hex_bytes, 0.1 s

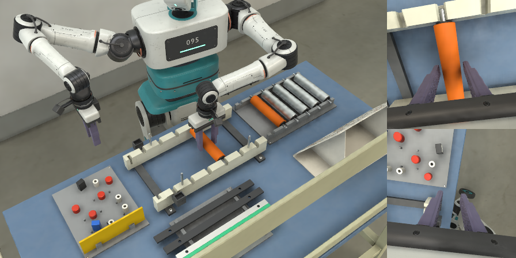R -373 1089 966, 0 100 0, -56 0 83, 39. L 23 1193 1020, 0 100 0, -83 0 -56, 52. Base. Camera 1248, -2 74 68, 100 2 0

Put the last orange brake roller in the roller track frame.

800800800800800800B257FB7EA73F800800800981800800800
